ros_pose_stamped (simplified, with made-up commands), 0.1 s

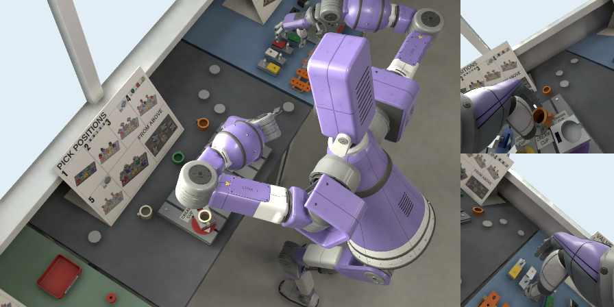R 440 -391 183, 0 0 -100, 98 18 0, 63, tips 15 8 125, 23 86 125, 6 86 126, -10 40 66. L 407 6 150, -2 -10 -99, -100 0 2, 31, tips 14 -23 124, 24 -68 125, 5 -69 125, -10 -43 56. Base. Camera 32 742 1623, 22 -40 -89, -85 -52 2
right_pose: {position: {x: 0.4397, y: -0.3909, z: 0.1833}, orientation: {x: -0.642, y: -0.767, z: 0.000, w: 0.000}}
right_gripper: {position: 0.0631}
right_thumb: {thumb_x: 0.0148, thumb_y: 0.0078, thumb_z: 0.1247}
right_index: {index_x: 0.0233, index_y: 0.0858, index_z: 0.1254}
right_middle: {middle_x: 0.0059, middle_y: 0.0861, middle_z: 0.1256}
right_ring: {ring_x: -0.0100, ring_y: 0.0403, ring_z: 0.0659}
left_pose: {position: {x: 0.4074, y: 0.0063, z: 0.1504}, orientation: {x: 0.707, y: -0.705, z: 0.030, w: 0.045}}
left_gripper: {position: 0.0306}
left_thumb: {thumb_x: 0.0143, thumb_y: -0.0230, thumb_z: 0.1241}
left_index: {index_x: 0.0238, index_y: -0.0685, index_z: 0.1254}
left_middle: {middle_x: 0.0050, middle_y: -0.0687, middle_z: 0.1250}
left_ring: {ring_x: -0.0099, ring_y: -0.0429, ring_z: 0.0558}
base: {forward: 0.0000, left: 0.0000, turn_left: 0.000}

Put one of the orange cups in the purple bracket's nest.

right_pose: {position: {x: 0.4393, y: -0.3909, z: 0.1830}, orientation: {x: -0.642, y: -0.767, z: -0.001, w: 0.001}}
right_gripper: {position: 0.0629}
right_thumb: {thumb_x: 0.0148, thumb_y: 0.0076, thumb_z: 0.1247}
right_index: {index_x: 0.0233, index_y: 0.0856, index_z: 0.1254}
right_middle: {middle_x: 0.0059, middle_y: 0.0868, middle_z: 0.1256}
right_ring: {ring_x: -0.0100, ring_y: 0.0404, ring_z: 0.0657}
left_pose: {position: {x: 0.3801, y: -0.0279, z: 0.1454}, orientation: {x: 0.768, y: -0.637, z: 0.037, w: 0.047}}
left_gripper: {position: 0.0161}
left_thumb: {thumb_x: 0.0173, thumb_y: -0.0559, thumb_z: 0.1121}
left_index: {index_x: 0.0213, index_y: -0.0507, index_z: 0.1195}
left_middle: {middle_x: 0.0052, middle_y: -0.0519, middle_z: 0.1184}
left_ring: {ring_x: -0.0099, ring_y: -0.0429, ring_z: 0.0557}
